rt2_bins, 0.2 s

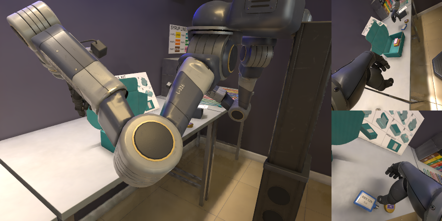R 511 -277 996, 1 -2 -100, 91 -41 2, 69, tips 15 4 124, 21 89 125, 4 89 125, -13 90 121, -27 91 109. L 349 389 1190, 5 -8 -100, -53 84 -9, 29, tips 15 -25 124, 21 -69 126, 4 -69 125, -12 -70 121, -27 -72 109. Base. Camera -136 697 1368, 55 -77 -31, -80 -59 4

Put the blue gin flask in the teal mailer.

0 128 128 128 128 128 128 69 128 128 128 128 128 128 128 128 128 128 128 128 128 128 128 128 128 128 128 128 128 176 128 128 128 128 128 128 128 128 128 128 128 128 128 128 128 121 158 119
